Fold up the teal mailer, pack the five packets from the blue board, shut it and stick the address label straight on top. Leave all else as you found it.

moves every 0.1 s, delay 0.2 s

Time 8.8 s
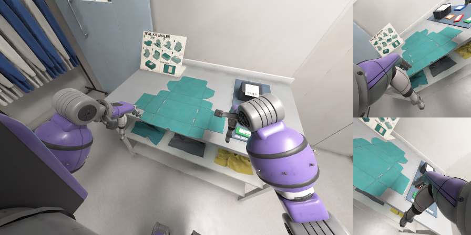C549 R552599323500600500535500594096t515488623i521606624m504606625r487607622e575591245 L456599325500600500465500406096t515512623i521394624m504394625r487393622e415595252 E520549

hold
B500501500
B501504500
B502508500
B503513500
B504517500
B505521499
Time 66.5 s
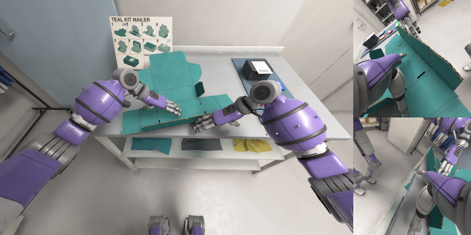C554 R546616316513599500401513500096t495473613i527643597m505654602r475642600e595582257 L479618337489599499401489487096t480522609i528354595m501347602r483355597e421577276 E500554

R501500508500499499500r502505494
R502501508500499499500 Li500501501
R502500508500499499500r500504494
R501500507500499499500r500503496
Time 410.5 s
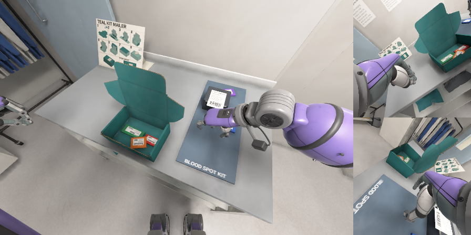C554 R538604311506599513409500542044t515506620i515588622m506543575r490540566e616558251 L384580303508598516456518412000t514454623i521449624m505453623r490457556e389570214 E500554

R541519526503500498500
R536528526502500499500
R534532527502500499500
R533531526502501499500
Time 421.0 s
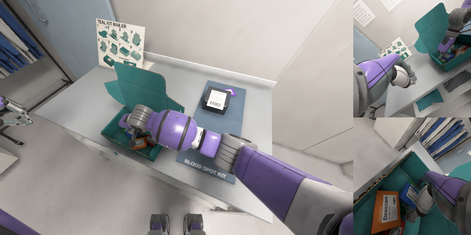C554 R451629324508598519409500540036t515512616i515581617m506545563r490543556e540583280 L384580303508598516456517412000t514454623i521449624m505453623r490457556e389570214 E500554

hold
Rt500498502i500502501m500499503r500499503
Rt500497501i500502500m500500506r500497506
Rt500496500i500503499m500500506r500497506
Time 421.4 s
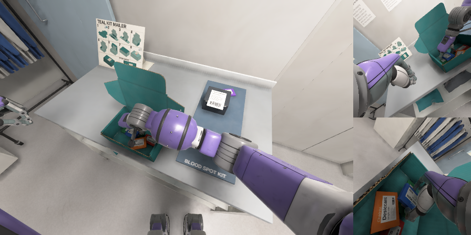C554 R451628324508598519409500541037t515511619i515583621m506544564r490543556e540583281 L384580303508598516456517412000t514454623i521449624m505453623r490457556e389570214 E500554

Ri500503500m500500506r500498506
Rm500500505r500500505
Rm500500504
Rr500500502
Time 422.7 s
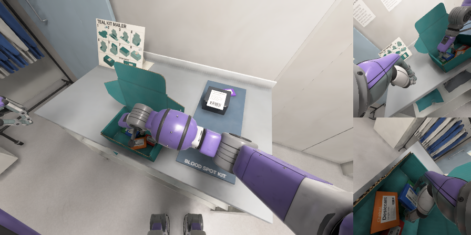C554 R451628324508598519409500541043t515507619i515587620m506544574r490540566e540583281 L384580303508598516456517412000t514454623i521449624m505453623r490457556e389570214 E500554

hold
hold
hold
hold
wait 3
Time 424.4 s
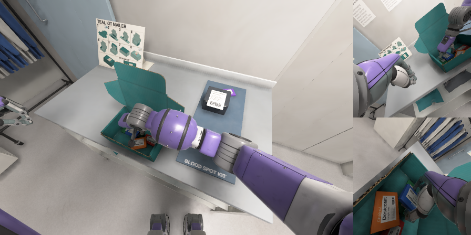C554 R451628324508598519409500541043t515507619i515587620m506544574r490540566e540583281 L384580303508598516456517412000t514454623i521449624m505453623r490457556e389570214 E500554

hold
hold
hold
hold
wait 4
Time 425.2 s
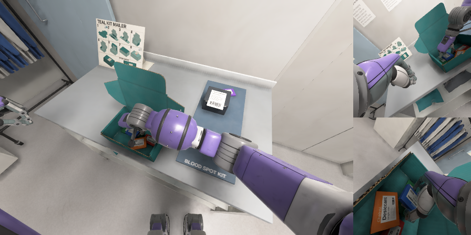C554 R451628324508598519409500541043t515507619i515587620m506544574r490540566e540583281 L384580303508598516456517412000t514454623i521449624m505453623r490457556e389570214 E500554

hold
hold
hold
hold
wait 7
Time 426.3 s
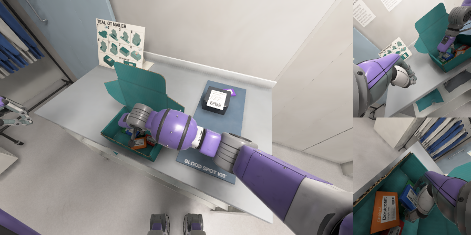C554 R451628324508598519409500541043t515507619i515587620m506544574r490540566e540583281 L384580303508598516456517412000t514454623i521449624m505453623r490457556e389570214 E500554

hold
hold
hold
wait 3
R500488500t501497504i500503504
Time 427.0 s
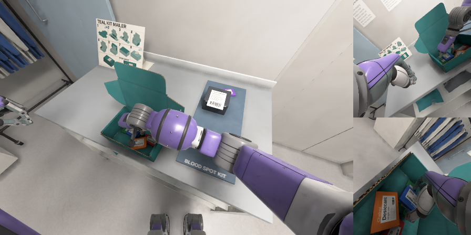C554 R451628324508598519409500541043t515507619i515587620m506544574r490540566e540583281 L384580303508598516456517412000t514454623i521449624m505453623r490457556e389570214 E500554

R500474500
R500462499t500498503i500501502
R501456496
R507454491e507488512
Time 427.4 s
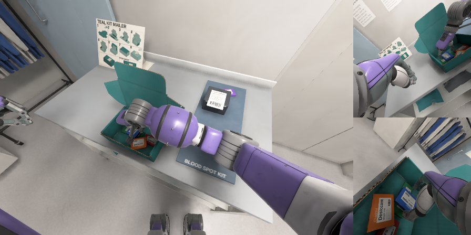C554 R451619324508598519409500541048t515504623i515590624m506544574r490540566e540581283 L384580303508598516456518412000t514454623i521449624m505453623r490457556e389570214 E500554

R516461484e514492509
R530473479
R541486475
R548495475
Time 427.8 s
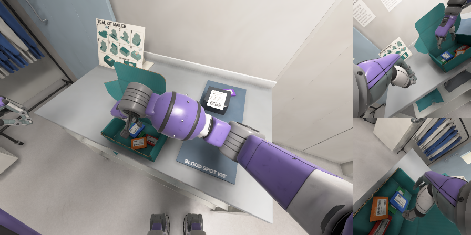C554 R458602317508598520409499541047t515505623i515589624m506544574r490540566e546578286 L384580303508598516456518412000t514454623i521449624m505453623r490457556e389570214 E500554

R549499476
R550501477
R551501478
R552497483496502501500
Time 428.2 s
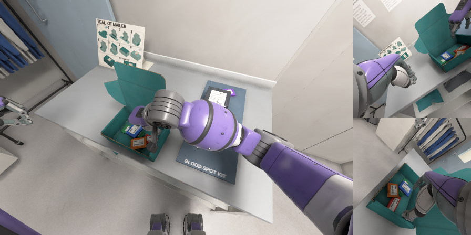C554 R479600307508598520409499541047t515505623i515589624m506544574r490540566e566582280 L384580303508598516456518412000t514454623i521449624m505453623r490457556e389570214 E500554

R553492489493504503500
R554489493491506504500e554483479
R554488495490507504500
R554487499490508505500
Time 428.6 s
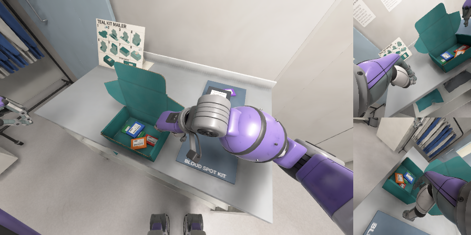C554 R501597301505599512411499545047t515505623i515589624m506544574r490540566e588578271 L384580303508598516456518412000t514454623i521449624m505453623r490457556e389570214 E500554

R551485504491509505500
R549483514493512504500
R546481524495514503500
R544481529496515503500
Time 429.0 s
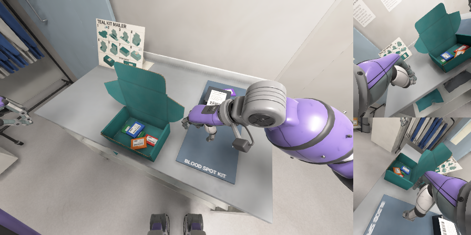C554 R522591303498600500418499557047t515505623i515589624m506544574r490540566e608566260 L384580303508598516456518412000t514454623i521449624m505453623r490457556e389570214 E500554

R544480531497516503500
R543480529497516503500
R544479530497516503500
R544480530497516503500
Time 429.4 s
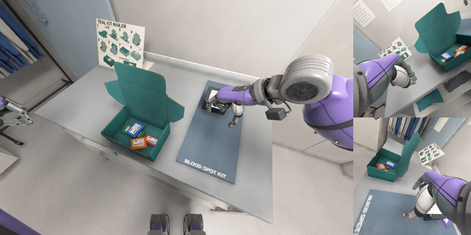C554 R541582315493600495433499574047t515505623i515589624m506544574r490540566e616556255 L384580303508598516456518412000t514454623i521449624m505453623r490457556e389570214 E500554

R543481529497516503500
R543480529498516503500
R540481527498515503500
R525489516498509502500
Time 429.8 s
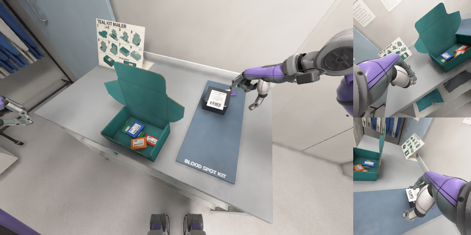C554 R559574328486599493452499588047t515505623i515589624m506544574r490540566e619550253 L384580303508598516456518412000t514454623i521449624m505453623r490457556e389570214 E500554

R509496506
hold
hold
hold
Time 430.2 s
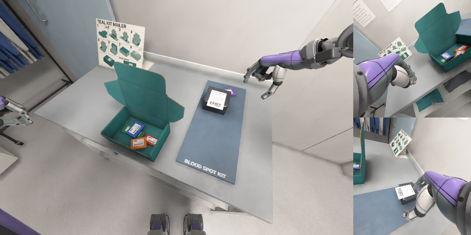C554 R566571332484598493460500591047t515505623i515589624m506544574r490540566e619548253 L384580303508598516456517412000t514454623i521449624m505453623r490457556e389570214 E500554

hold
hold
R499501500
hold
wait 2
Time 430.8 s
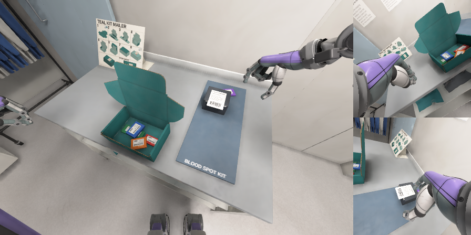C554 R565571332484598493459500591047t515505623i515589624m506544574r490540566e619549254 L384580303508598516456517412000t514454623i521449624m505453623r490457556e389570214 E500554

R500503500 L500503500
R500510500e501509501 L500510500499500500500e501508501
R500519500499500500500e501519502 L500518500e501517502
R500525500e502525503 L500523499499500500500e502524502
R501525500e502525501 L500525500e502525501
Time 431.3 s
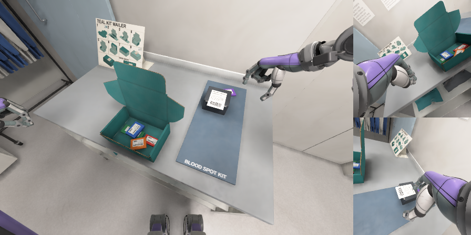C554 R565573330484598492459501591047t515505623i515589624m506544574r490540566e619549252 L384582301508599514456516412000t514454623i521449624m505453623r490457556e389570213 E500554

R500525500500500500500e502524501 L500525500e502525501
R500522500e502522501 L500522500e502524501
R500519500e502521501 L500519500e501522501
R500518500e502521501 L500518500e500521501
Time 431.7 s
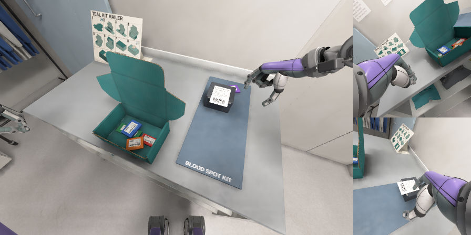C554 R565572326484598492460501591047t515505623i515589624m506544574r490540566e620549248 L384581297508599514456516412000t514454623i521449624m505453623r490457556e390570209 E500554

R500518500e501521501 L500519500e500521501
R500519500e501520501 L500520500e501521501
R500518500501500500500e501519500 L500519500501500500500e501521500
R500517500e501519500 L500518501e501520501
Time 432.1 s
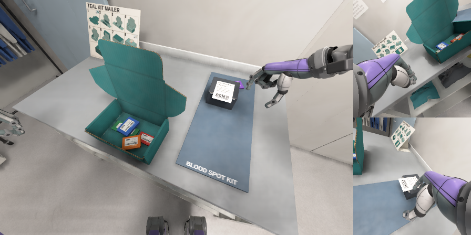C554 R565571323484598492459501591047t515505623i515589624m506544574r490540566e621548245 L384580294508599514456516412000t514454623i521449624m505453623r490457556e391569206 E500554

R500516500e501518501 L500516501e500519502
R500510501e501515503 L500510500e499516502
Re501508502 L500503500501500500500
hold
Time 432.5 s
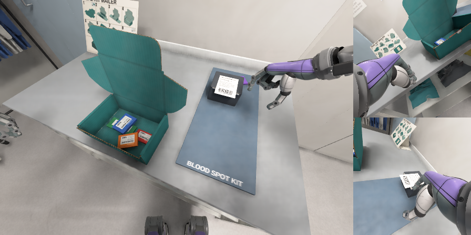C554 R565569321484598493460500591047t515505623i515589624m506544574r490540566e621547244 L384578292508599515456517412000t514454623i521449624m505453623r490457556e391569205 E500554

hold
R500501500500500500500
hold
R502500506500501501500
R508498524500506502500
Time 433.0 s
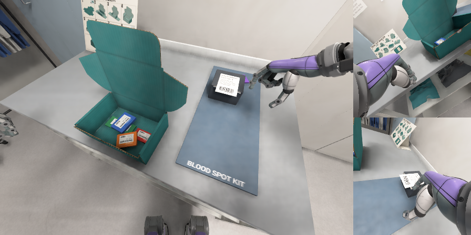C554 R566568321484598493460500591047t515505623i515589624m506544574r490540566e622546244 L384577292508598516456518412000t514454623i521449624m505453623r490457556e391569204 E500554

R515496541499510503500
R517495549499511504500
R517495549499511504500
R517495548499512504500
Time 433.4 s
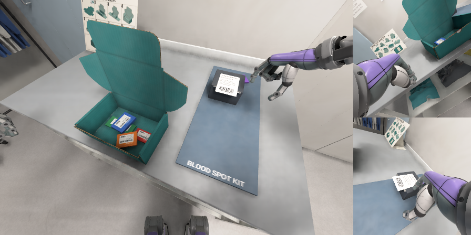C554 R570566333480598494469500595047t515505623i515589624m506544574r490540566e616551254 L384577292508598516456518412000t514454623i521449624m505453623r490457556e391569204 E500554

R517495549500512504500
R518496550500512504500
R517500548500511503500
R512511544500508502500
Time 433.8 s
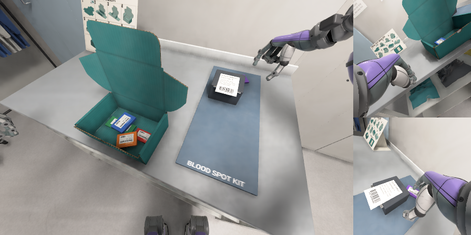C554 R576564354472596496485500599047t515505623i515589624m506544574r490540566e608551269 L384577292508598516456518412000t514454623i521449624m505453623r490457556e391569204 E500554

R508523539501505501500
R505532536
R502535531
R497532517
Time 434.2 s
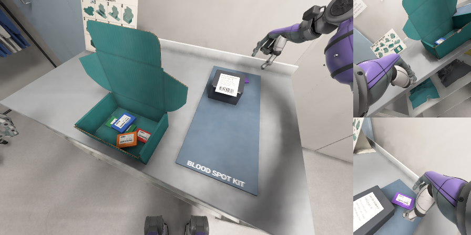C554 R581572374468595498494500600047t515505623i515589624m506544574r490540566e598550280 L384577292508598516456518412000t514454623i521449624m505453623r490457556e391569205 E500554

R493528505
R492526500
R492522500
R495514500
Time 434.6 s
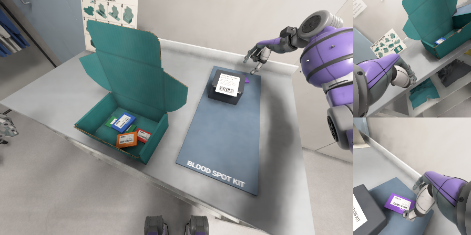C554 R579583378469595499495500600047t515505623i515589624m506544574r490540566e593553282 L384577292508598516456518412000t514454623i521449624m505453623r490457556e391569204 E500554

hold
hold
hold
hold
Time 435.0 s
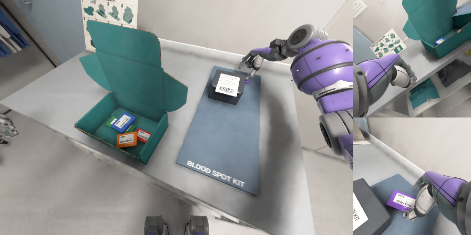C554 R577587378469595499495499600047t515505623i515589624m506544574r490540566e593555282 L384577292508598516456518412000t514454623i521449624m505453623r490457556e391569204 E500554

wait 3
R497509500
R494517500500499500500
R494517500
R495513500
R496510500
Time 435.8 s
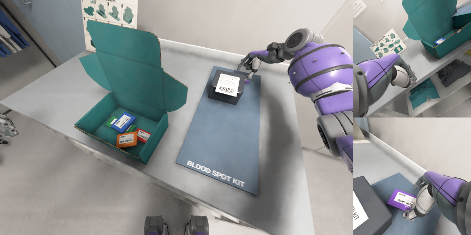C554 R576592378469595499494499600047t515505623i515589624m506544574r490540566e592557281 L384577292508598516456518412000t514454623i521449624m505453623r490457556e391569204 E500554

R497509499
R498505499
R499503500
hold
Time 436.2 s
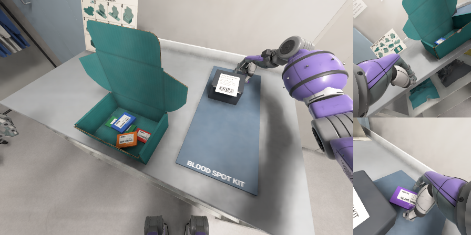C554 R574595378469595499494499600047t515505623i515589624m506544574r490540566e591559281 L384577292508598516456518412000t514454623i521449624m505453623r490457556e391569205 E500554

hold
R499504499t500502498i500497496
R499506499t500505493i500496493
R499507500t502510499i501492500m500500499r500500499
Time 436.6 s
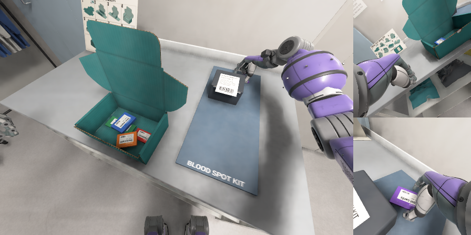C554 R574595378469595498494500600047t514504623i515588623m506544574r490540566e591559281 L384577292508598516456518412000t514454623i521449624m505453623r490457556e391569205 E500554

R498507501500500500500t502521497i502483498m500500497r500500497
R498506500t501524495i502479495
R497509501t501521494i502485494m500500497r500500497
Rt500514496i501490497m500500497r500500497
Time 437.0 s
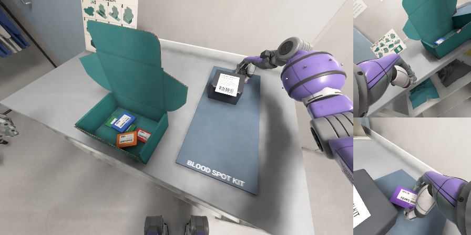C554 R574596378469595498494500600034t516512619i515578619m506544572r490540563e590559282 L384577292508598516456518412000t514454623i521449624m505453623r490457556e391569205 E500554

Rt499507498i501495499m500500497
Rt498502498i499500500m500500497r500500497
Rt498501498i500499500m500500497r500501498
Rm500500499r500501499
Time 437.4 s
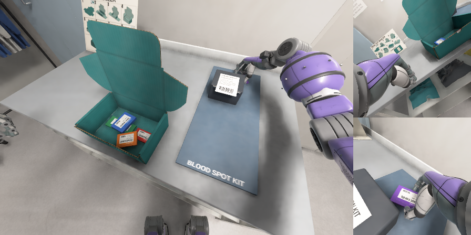C554 R574597378469595498494500600035t517513619i516580618m506544568r490540560e590559282 L384577292508598516456518412000t514454623i521449624m505453623r490457556e391569205 E500554

Rr500501501
Rt498503500i500497500
R499506500t498504500i500496500
Rt499506500i501495499m500500499r500500499
Rt499507500i501495499r500501498
Rt499508499i501494498m500500498
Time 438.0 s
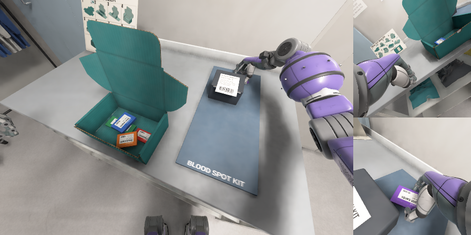C554 R574597378469595498494500600036t516511617i516580618m506544567r490542559e590559282 L384577292508598516456518412000t514454623i521449624m505453623r490457556e391569205 E500554

Rt499509499i500493498m500500498r500501498
Rt499510499m500501497r500500498
Rr500500498
Ri501493498
Rm500500499r500501499
R501502500t500510499
R502499500
R503496501
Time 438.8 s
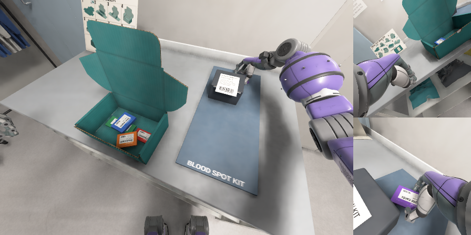C554 R574597378469595498494500600036t516512616i515579616m506545563r490543556e590559281 L384577292508598516456518412000t514454623i521449624m505453623r490457556e391569205 E500554

R503493500
R504491500t500506499i501495499
R504490500t500505498
R505487500t500506498i500495498
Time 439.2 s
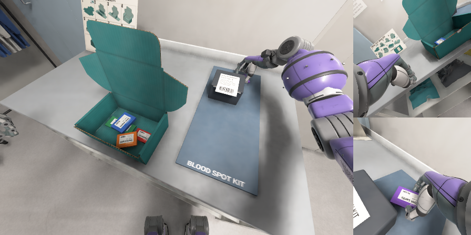C554 R575595378469595498494500600031t516515616i516577616m506545563r490543556e591558281 L384577292508598516456518412000t514454623i521449624m505453623r490457556e391569205 E500554

R506482500
R509477501
R509476501i501494498
R506484500
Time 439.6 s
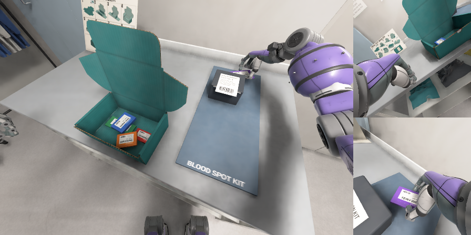C554 R577587378469595498494500600031t516515615i515578615m506545563r490543556e592555282 L384577292508598516456518412000t514454623i521449624m505453623r490457556e391569204 E500554

R502494500t500506498i501494498
R501499500
R500500500
hold
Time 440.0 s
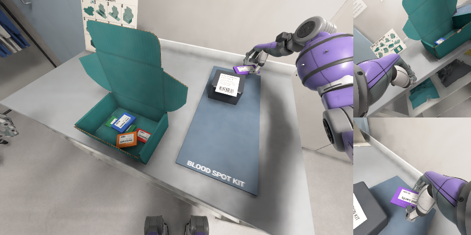C554 R579583378469595498494500600031t515515614i516578615m506545563r490543556e593553283 L384577292508598516456518412000t514454623i521449624m505453623r490457556e391569204 E500554

hold
R502492497
R504483493e510493495
R506478492
R506479490
